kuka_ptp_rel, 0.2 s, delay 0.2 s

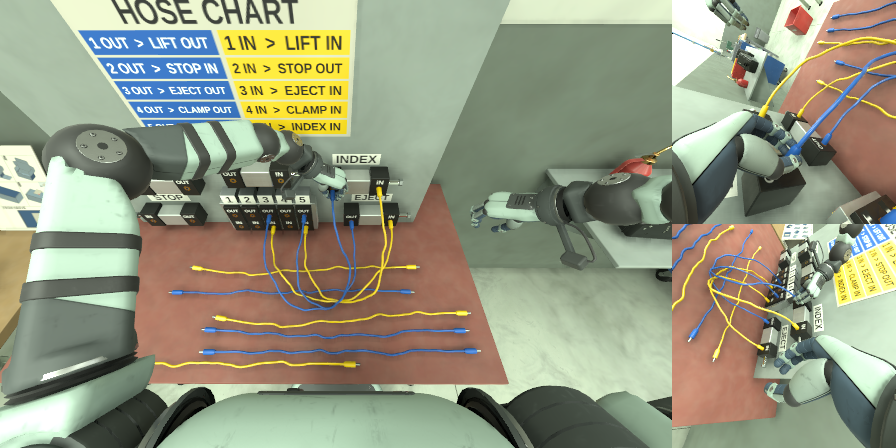R joints 135 86 67 122 67 -15 -111, 424 -322 1125, 23 -14 -96, 51 86 0, 22, tips 12 22 104, 20 56 105, 5 57 106, -8 34 55. L joints 114 16 48 79 15 -30 -100, 575 7 1052, 23 0 -97, 2 100 1, 8, tips 13 -27 104, 19 -48 105, 4 -48 105, -9 -36 46. Torso joints 822. Base. Head 0 54. Camera 126 -2 1546, 58 0 -81, 0 -100 0

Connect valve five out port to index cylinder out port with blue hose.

R: PTP_REL {A1 -0.06, A2 -0.04, A3 -0.06, A4 -0.16, A5 -0.07, A6 -0.02, A7 -0.11}
R: GRIP(21.8)
L: PTP_REL {A1 0.02, A2 -0.21, A3 -0.30, A4 0.00, A5 -0.34, A6 1.04, A7 -0.69}
L: GRIP(0.0)
L: SET_thumb({thumb_x 0.1, thumb_y -1.0, thumb_z 0.0})
